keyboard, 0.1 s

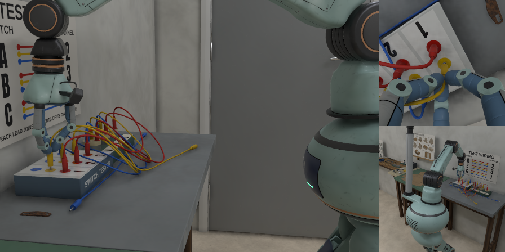R -282 212 766, -5 100 0, -93 -4 -37, 0, tips 0 -5 146, 11 6 146, -5 2 145. Base. Camera 308, 0 22 98, 100 0 0

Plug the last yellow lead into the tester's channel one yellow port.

> f3 s1
